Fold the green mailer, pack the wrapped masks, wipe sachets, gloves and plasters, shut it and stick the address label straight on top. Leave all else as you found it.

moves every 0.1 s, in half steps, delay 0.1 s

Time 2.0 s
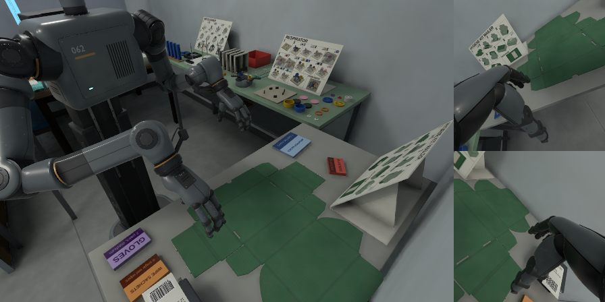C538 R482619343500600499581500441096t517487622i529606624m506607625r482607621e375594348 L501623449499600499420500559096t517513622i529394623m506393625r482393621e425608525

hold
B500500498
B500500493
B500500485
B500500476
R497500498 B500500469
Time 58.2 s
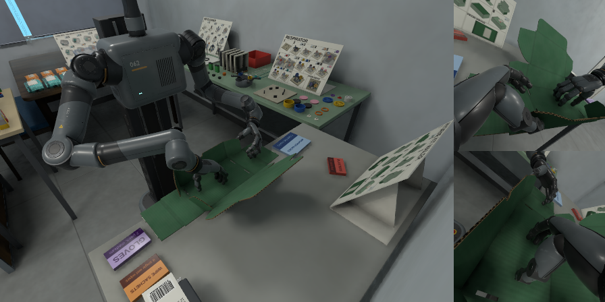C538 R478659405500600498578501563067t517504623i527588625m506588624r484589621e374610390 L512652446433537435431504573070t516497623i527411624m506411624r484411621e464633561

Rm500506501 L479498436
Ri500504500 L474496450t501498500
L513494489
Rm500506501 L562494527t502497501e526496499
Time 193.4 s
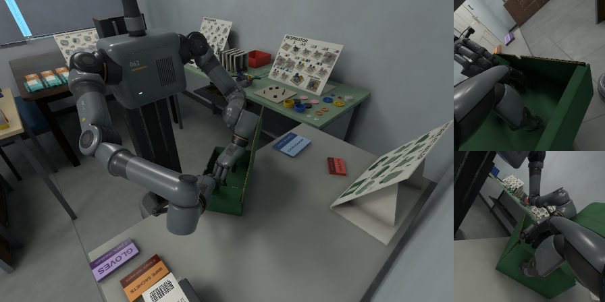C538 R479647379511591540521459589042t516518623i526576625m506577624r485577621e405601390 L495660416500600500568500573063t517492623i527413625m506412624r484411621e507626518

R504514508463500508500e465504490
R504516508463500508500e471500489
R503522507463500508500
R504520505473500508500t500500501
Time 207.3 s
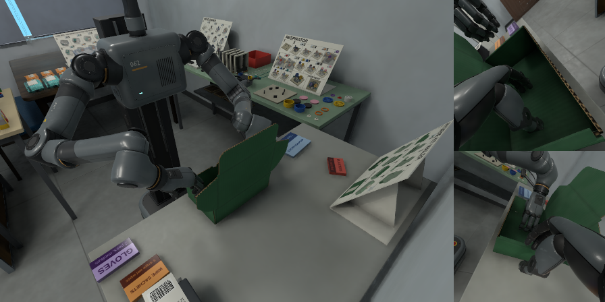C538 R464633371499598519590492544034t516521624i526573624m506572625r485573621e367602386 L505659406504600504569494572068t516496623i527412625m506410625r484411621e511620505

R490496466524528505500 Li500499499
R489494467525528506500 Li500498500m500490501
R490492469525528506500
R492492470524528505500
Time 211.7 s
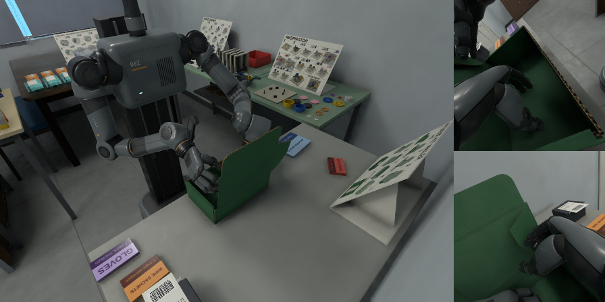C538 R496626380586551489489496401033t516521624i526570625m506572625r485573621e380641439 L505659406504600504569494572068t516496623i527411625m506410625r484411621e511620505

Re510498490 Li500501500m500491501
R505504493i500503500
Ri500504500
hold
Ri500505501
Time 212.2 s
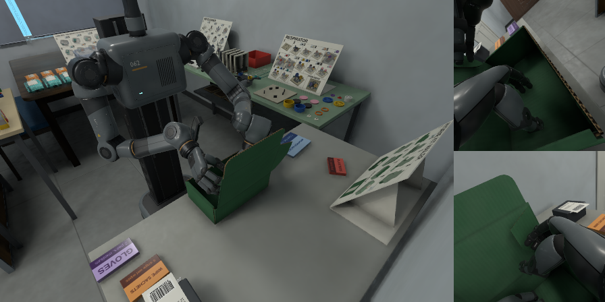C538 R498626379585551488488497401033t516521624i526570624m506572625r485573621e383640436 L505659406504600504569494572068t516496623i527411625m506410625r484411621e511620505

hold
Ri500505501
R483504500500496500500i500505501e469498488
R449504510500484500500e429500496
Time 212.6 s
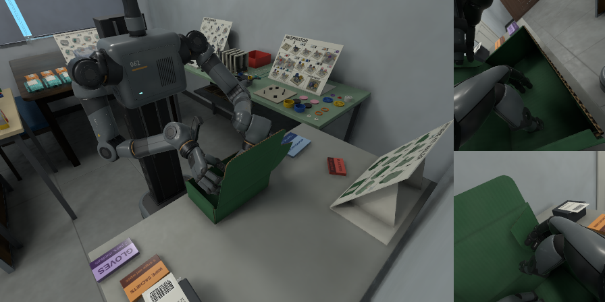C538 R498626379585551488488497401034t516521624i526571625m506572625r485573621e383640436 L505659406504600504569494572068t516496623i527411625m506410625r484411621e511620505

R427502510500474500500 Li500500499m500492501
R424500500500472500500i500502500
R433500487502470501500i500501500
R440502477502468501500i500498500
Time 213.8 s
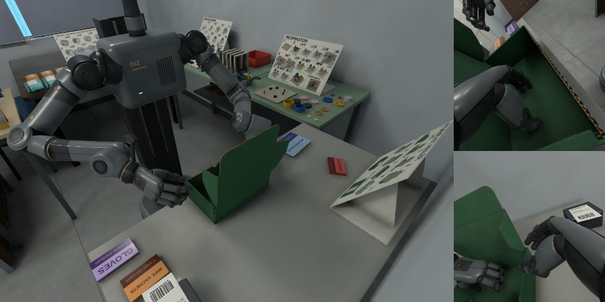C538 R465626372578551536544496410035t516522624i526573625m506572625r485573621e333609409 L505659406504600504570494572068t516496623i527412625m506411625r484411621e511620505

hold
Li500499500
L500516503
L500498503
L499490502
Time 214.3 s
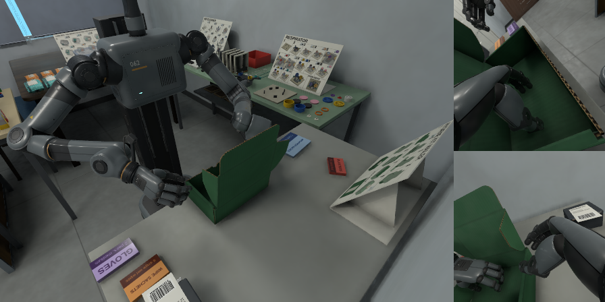C538 R465626372578551536544496410035t516521624i526573625m506572625r485573621e333609409 L505659406504600504569494572069t516496623i527411625m506410625r484411621e511620505

L497492500
L497494500m500502499
R499498502 Lm500507499
Lm500507498
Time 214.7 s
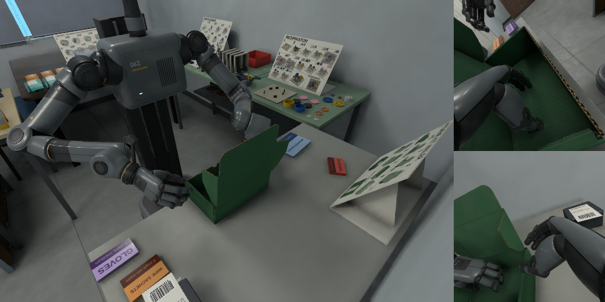C538 R465626372578551536544497410035t516521624i526573625m506572625r485573621e333609409 L505658406505600507569491571072t516496623i527411625m506403626r484411621e511620505

R496504502497494505500t500495500i500504500m500505500r500505500 L502478504499500502500t500494500i500505500m500499499r501506500
R485508507492482511500t500489500i501509500m500510500r499510500 L503438510493502507500t500488500i499511500m500502499r501512500
R476510510488474516500t500485500i501514500m500515500r499514500 L509416519491504509500t500488500i499511500m500508500r501512500
R471510509486470520500t500487500i501512500m500512500r499512500 L521420529491504509500t500489500i499511500m500512500r501510500
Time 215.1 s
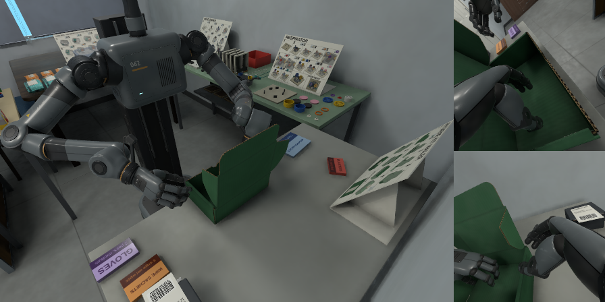C538 R464627372574555539549496413044t516517624i526577625m506577625r485577621e332602405 L505651407503600505570494571062t516490623i527416625m506408624r484417621e512619506

R471512506484470518500 L536434540495506507500t500497500i500505500m500512500r500505500
R472512505484472518500 L551450556498510503500t500498500i500505500m500512500r500503500
R477510508484472518500 L561472566500510500500t500498500m500505500e517490539
R485506514484472518500 L566500569502506501500t500497500m500504500
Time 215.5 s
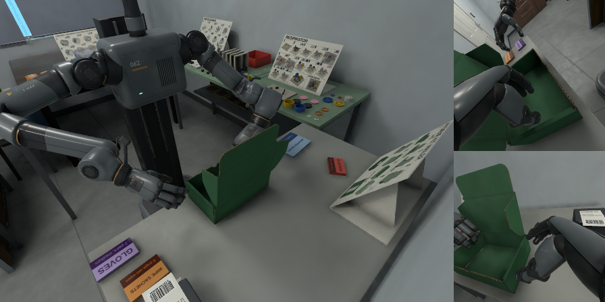C538 R457630374556569546567495426068t516504624i527589625m506589625r484589621e331576395 L512636415499600500574500568041t516482624i526426625m506423625r485426621e517615512

R497506522483474517500 L553512553t501495499i500504499
R510504527478474517500 L529510525t500499500i500500499m500502500
R519502528478472514500 Li500499500
R521502529478472514500
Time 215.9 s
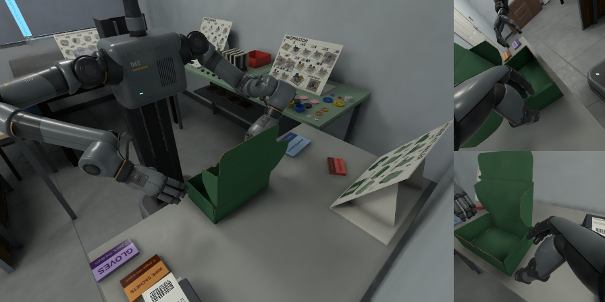C538 R455632379537581545581495442069t516504624i527589625m506589625r484589621e335570392 L523637426499600500575501566033t517478623i526430624m506427624r485427621e519615519

R522502531478474514500
R524502532476474513500 L499500502
R521502532476474513500
R521502532477474511500
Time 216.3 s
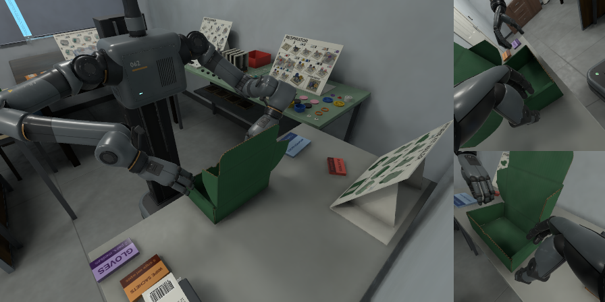C538 R460633385520591537592496460069t516504624i527589625m506589625r484589621e340575389 L523637426499600501576500566035t517479623i526428625m506428625r485427621e519615519

R525504530477474511500
R531506532477472511500
R543510533477472508500
R555512534476472503500
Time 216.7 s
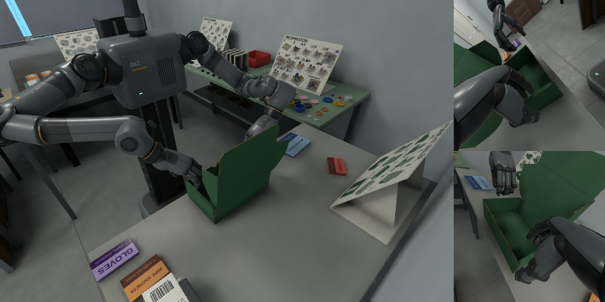C538 R464634390507597525597499477069t516504624i527589625m506589625r484589621e349580385 L523637426499600501576500566035t517479623i526428625m506428625r485427621e519615519

R561512536477472501500
R562512534477472501500
R561522524480476501500
R557540509486484500500
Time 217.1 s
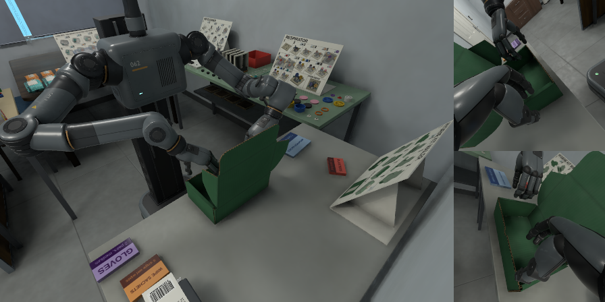C538 R477637398500600506600500501069t516504624i527589625m506589625r484589621e364587381 L523637426499600501575500566035t517479623i526428625m506428625r485427621e519615519

R551560490490490503500
R545572475494496508500
R536574474497500510500e551518507
R522568483500502510500
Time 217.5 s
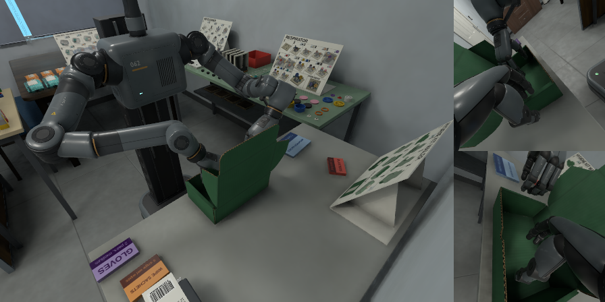C538 R488649396496600498599505510069t516504624i527589625m506589625r484589621e378594382 L523637426499600501575500566035t517479623i526428625m506428625r485427621e519615519

R509552491
R501532498499500502500
R497522498i500501499
R495528497i500502499m500501500
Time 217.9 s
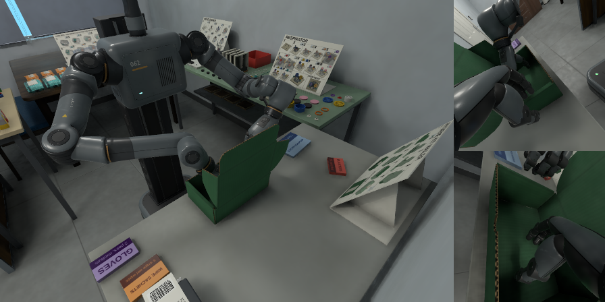C538 R492658394492600498599508510067t516504624i527587625m506588625r484589621e384596383 L523637426499600501575500566035t517479623i526428625m506428625r485427621e519615519

R495530497
Ri500503500
R492528497m500503501
Ri500504501
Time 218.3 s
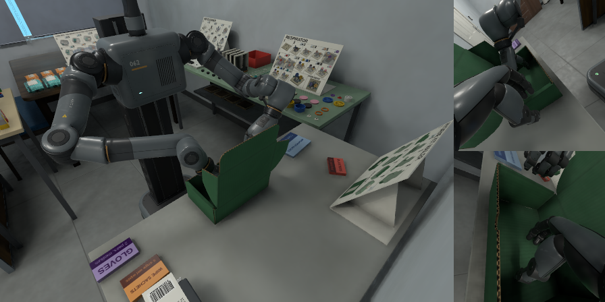C538 R492659394494600498599506511066t516504624i527587624m506587624r484589621e384597383 L522637426499600501575500566035t517479623i526428625m506428625r485427621e519615519

Ri500504501m500504501
Ri500505501
Rm500504501 L505502496
Rm500504501 L508504496
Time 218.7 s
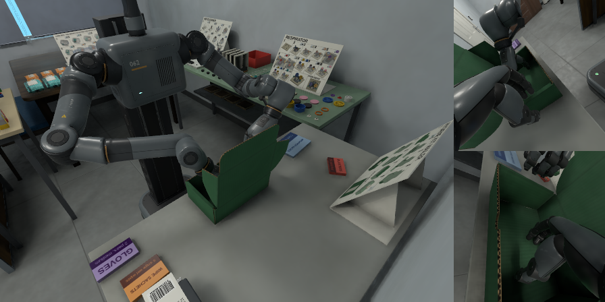C538 R492658394495600498599505511067t516504624i527587625m506588624r484589621e383597383 L522636426499600501576500566035t517479623i526428625m506428625r485427621e519615519

Ri501506500 L509506494
Rm500504501 L508504496
hold
Rm500505501
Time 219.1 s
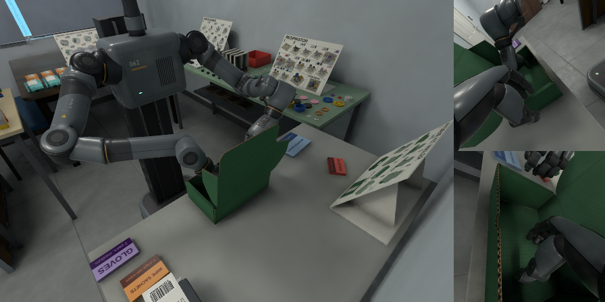C538 R492658394495600498599505511067t516504624i527587625m506588625r484589621e383597383 L523637426499600501576500566035t517479623i526428625m506428625r485427621e519614518

Ri501507499
L503506495
L500510493
Rm500505501 L500512493
L500514493
Ri501507500 L502512494
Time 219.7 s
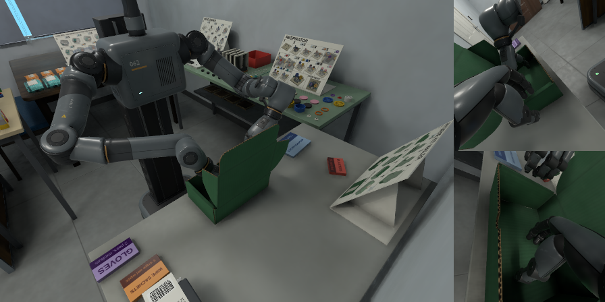C538 R492658394495600498599505511068t516504624i527588625m506589624r484589621e383597383 L522637426499600501576500566035t517479623i526428625m506428625r485427621e518615518

hold
Ri501508500 L503504495
Rm500505501
Ri501508499
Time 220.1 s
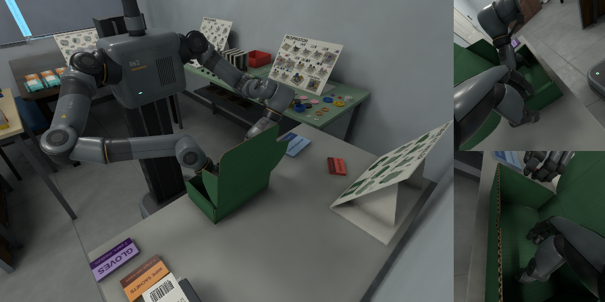C538 R492658394495600498599505511068t516504624i527588625m506589624r484589621e383597383 L522639425499600501575500566035t517479623i526428625m506428625r485427621e518615518

Rm500505501 L504508498
L504514498
L505518496
L505520496
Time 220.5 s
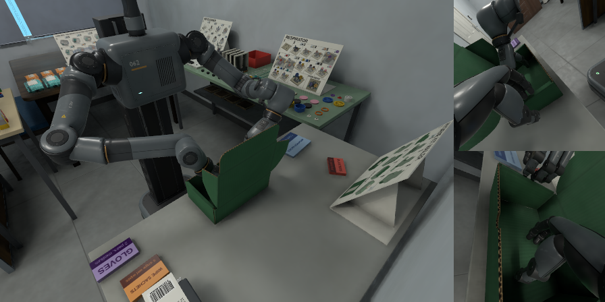C538 R491658394495600498599505511068t516504624i527588624m506589624r484589621e383597383 L522640425499600501575500566035t517479623i526428625m506428624r485427621e518615518

Ri501508500 L505524496
L507530497
L507532497m500497502
Li500498501
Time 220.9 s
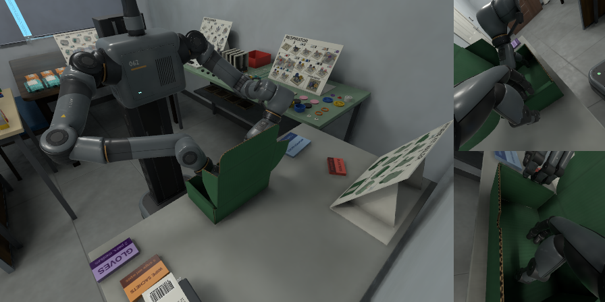C538 R491658394495600497599506510069t516504624i527590625m506590624r484589621e383597383 L522640425499600499576501565033t517479623i526429624m506430623r485427621e517616518

hold
Ri501506499 Li500497501m500495503
Rm500503502
Rm500502502 L510522500i500496501m500494503
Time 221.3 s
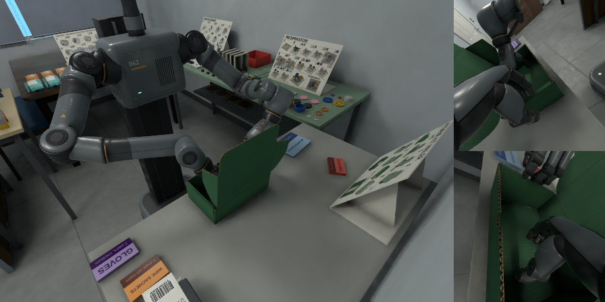C538 R491658394495600497599505510070t516504624i527590625m506591624r484589621e383597383 L521640424498600499576502565033t517479624i526429624m506430623r485427621e517616518

L510508500t500499500m500493504
Ri500497501 L508494499
Ri499494501 L507482497i500498501
Ri499494501m500507502 L503480495i500501500
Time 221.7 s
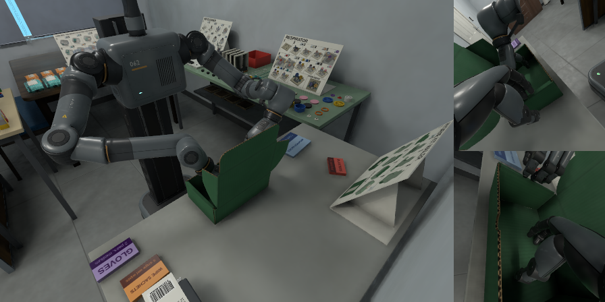C538 R492659394495600497599505510071t516504624i528595624m506587624r484589621e384598383 L522640425498600500576502565036t517479624i526426625m506427625r485427621e518616518

Ri499493500 L502488497m500502499
Ri499492500m500508502 Li500502499m500504498
Ri499491501m500509502
Ri499492501
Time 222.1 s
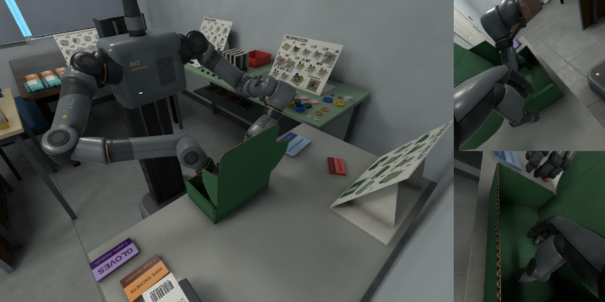C538 R492659394495600497599505510069t516504624i528592624m506586624r484589621e384597383 L522636425499600501575500566036t517479624i526427625m506426626r485427621e519614518

Rm500510502
Ri499492501m500511502
Ri499491501
Ri499491500m500512501
Ri499490500
Ri499490500m500513501
L503504495
Rm500513501 L505504496
Rm500513501 L516500499503490510500
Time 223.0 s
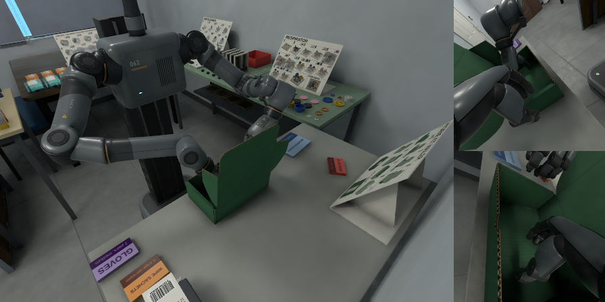C538 R492658394495600497599505510067t516504624i527589624m506587624r484589621e383597383 L522636425499600501575500566035t517479624i526428624m506427625r485427621e519614518

Rm500514501 L529496501506478519500
L535494503508472523500
Rm500514501 L534494504508470523500
L534494504508472523500
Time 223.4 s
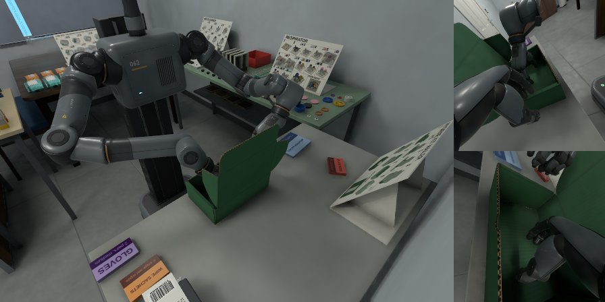C538 R492658394495600497599505510068t516504624i527588624m506588624r484589621e383597383 L527635426486599504564506577035t517479624i526428624m506427625r485427621e519614518

Rm500515501 L535496505508472523500
L534494504508472523500
L531494505508472523500
Ri500495501 L531492505507472525500
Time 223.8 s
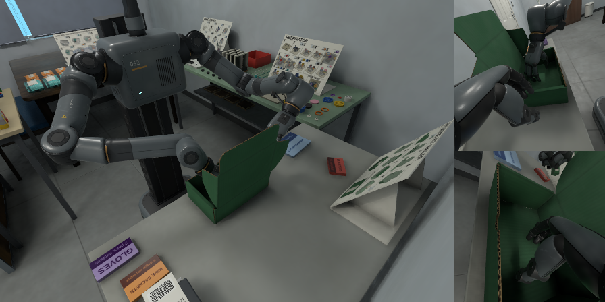C538 R492658394495600497599505510068t516504624i527586625m506591624r484589621e383597383 L533632427468595505544511589035t517479624i526428624m506427625r485427621e519614518

Ri500496501 L531492505507472525500
Ri500497500m500511501 L531492505508472523500
Ri500498500m500510501 L533494506508472523500
Rm500509501 L531494505508472523500
